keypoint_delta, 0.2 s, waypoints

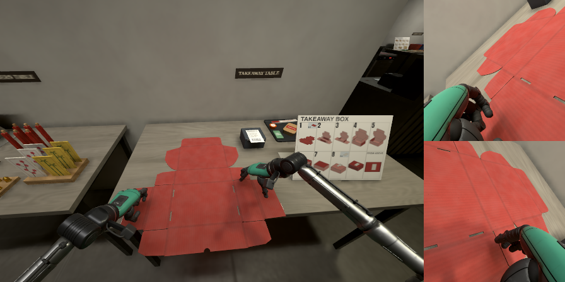R 174 535 362, 5 100 -6, -68 7 73, 96, tips 15 -12 123, 21 106 124, 4 106 125, -13 107 122, -28 104 102. L -258 546 278, 5 97 22, -18 23 -96, 19, tips 17 -24 107, 17 -71 108, 6 -44 74, -10 -40 66, -22 -39 60. Base. Head -5 35. Camera 1367, 0 63 78, 100 -1 0

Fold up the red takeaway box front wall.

R475500492507503513488498492t500500500i500500500m500500500r500500500l500500500 L520503449507496527507487524t499500500i500501499m500500499r500500499l500500500 B500500500
